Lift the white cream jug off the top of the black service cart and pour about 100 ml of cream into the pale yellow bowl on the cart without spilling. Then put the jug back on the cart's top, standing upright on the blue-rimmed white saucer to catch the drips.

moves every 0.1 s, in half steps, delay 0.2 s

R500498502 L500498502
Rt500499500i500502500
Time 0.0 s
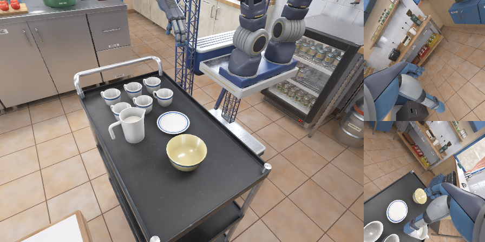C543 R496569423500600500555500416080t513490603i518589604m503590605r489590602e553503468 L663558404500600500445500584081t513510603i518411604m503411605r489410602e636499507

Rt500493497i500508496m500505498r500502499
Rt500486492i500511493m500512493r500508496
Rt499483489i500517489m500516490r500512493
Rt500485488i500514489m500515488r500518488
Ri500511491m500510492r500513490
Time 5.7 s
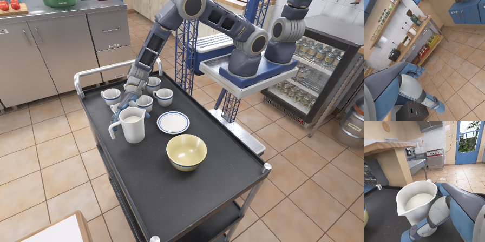C543 R460633385547552428416500446080t513477596i518602597m503602598r489603594e505547447 L663558404500600500445500584081t513510603i518411604m503411605r489410602e636499507

hold
Rt500505503i500494503m500495503r500496503
Ri500494503
Ri500495503m500495503r500496503
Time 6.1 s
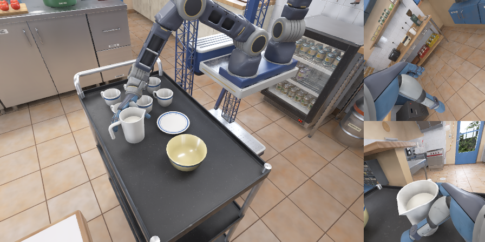C543 R460633385546552428416500446080t513478596i518600597m503601598r489602595e505547447 L663558404500600500445500584081t513510603i518411604m503411605r489410602e636499507

Ri500497502m500495503r500495503
Rt500501501i500498502m500496503r500495503
Rt500501501i500497502m500496503r500495503
Rt500502502i500496503m500495503r500495503
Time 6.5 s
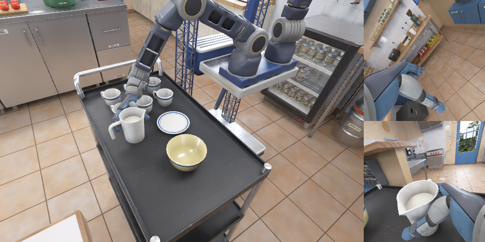C543 R460633385546552428416500446080t513482599i518595601m504595602r490596599e505547447 L663558404500600500445500584081t513510603i518411604m503411605r489410602e636499507

Rt500503502i500495503m500494502r500495502
Rt500504502i500495502m500494501r500495501
Rt500508503i500499500m500495500r500495501
Rm500495500r500494500
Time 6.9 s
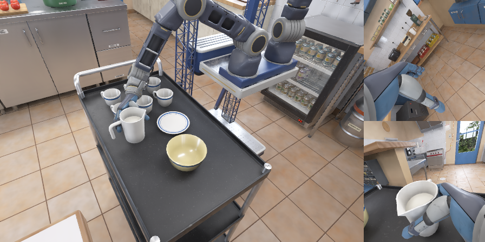C543 R459633385546552428416500446080t512485601i517590604m504588605r490590602e505547447 L663558404500600500445500584081t513510603i518411604m503411605r489410602e636499507

Rt500501500m500495500r500494500
Rt500498499m500495500r500495500
Rm500499500r500494500
Rt500512503i500494502m500496500r500500501
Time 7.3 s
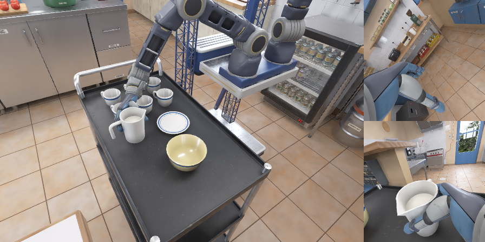C543 R460633385546552428416500446080t512489603i518591603m504583605r490582602e505547447 L663558404500600500445500584081t513510603i518411604m503411605r489410602e636499507

Rt501527504i500486503m500492500r500502500
Rt501537502i500480504m500489500
Rm500487500
Rt501538499i500480503m500479498r500493500
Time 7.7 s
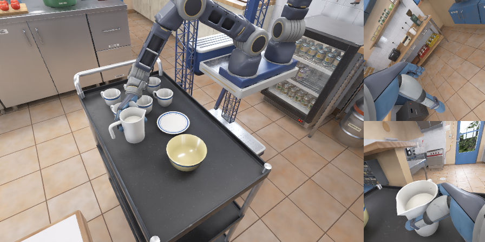C543 R460633385547552428416500446074t513496605i517584605m504583605r490582602e505547447 L663558404500600500445500584081t513510603i518411604m503411605r489410602e636499507

Rt501537499
Rm500480498
Rt501539498r500495500
hold
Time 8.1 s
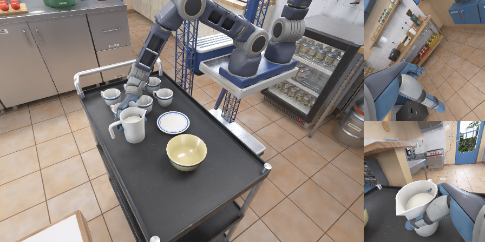C543 R459633385546552428416500446074t513495605i517582606m504581605r490578602e505547447 L663558404500600500445500584081t513510603i518411604m503411605r489410602e636499507

hold
hold
R500494502
R500488502
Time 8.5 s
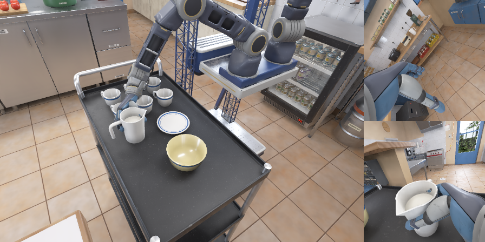C543 R459633385546552428416500446074t513496605i517582606m504581605r489578602e505547447 L663558404500600500445500584081t513510603i518411604m503411605r489410602e636499507

R500478502
R499470504
R499468504
R502472502i500481501m500485498r500494500
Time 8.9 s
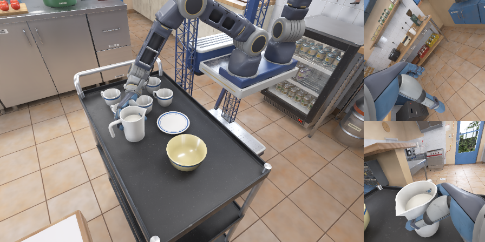C543 R459630385546552428416500446070t511498605i517581606m503580605r489577602e506544447 L663558404500600500445500584081t513510603i518411604m503411605r489410602e636499507

R500478502
hold
hold
hold
